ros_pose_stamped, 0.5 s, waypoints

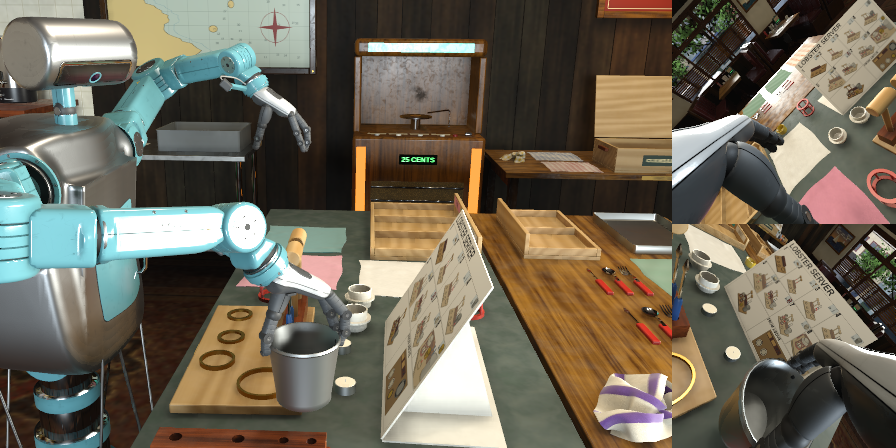R 509 -286 166, 1 0 -100, 90 43 1, 96, tips 15 -13 122, 21 105 124, 4 100 126. L 411 349 353, 0 0 -100, -99 15 0, 96, tips 15 12 123, 21 -106 124, 4 -106 125. Base. Camera 567 -1133 601, -1 96 -28, 100 2 1
right_pose: {position: {x: 0.5092, y: -0.2858, z: 0.1663}, orientation: {x: 0.532, y: 0.847, z: 0.004, w: 0.003}}
right_gripper: {position: 0.0960}
right_thumb: {thumb_x: 0.0155, thumb_y: -0.0126, thumb_z: 0.1217}
right_index: {index_x: 0.0208, index_y: 0.1050, index_z: 0.1244}
right_middle: {middle_x: 0.0040, middle_y: 0.0996, middle_z: 0.1255}
left_pose: {position: {x: 0.4109, y: 0.3489, z: 0.3533}, orientation: {x: 0.653, y: -0.758, z: -0.002, w: 0.001}}
left_gripper: {position: 0.0960}
left_thumb: {thumb_x: 0.0151, thumb_y: 0.0120, thumb_z: 0.1231}
left_index: {index_x: 0.0212, index_y: -0.1056, index_z: 0.1242}
left_middle: {middle_x: 0.0041, middle_y: -0.1062, middle_z: 0.1253}
base: {forward: 0.0000, left: 0.0000, turn_left: 0.000}

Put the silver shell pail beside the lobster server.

right_pose: {position: {x: 0.4629, y: -0.2181, z: 0.1600}, orientation: {x: 0.460, y: 0.888, z: 0.003, w: 0.002}}
right_gripper: {position: 0.0850}
right_thumb: {thumb_x: 0.0125, thumb_y: -0.0016, thumb_z: 0.1237}
right_index: {index_x: 0.0189, index_y: 0.0930, index_z: 0.1274}
right_middle: {middle_x: 0.0055, middle_y: 0.0886, middle_z: 0.1255}
left_pose: {position: {x: 0.4109, y: 0.3490, z: 0.3531}, orientation: {x: 0.653, y: -0.758, z: -0.002, w: 0.001}}
base: {forward: 0.0001, left: 0.0001, turn_left: 0.000}
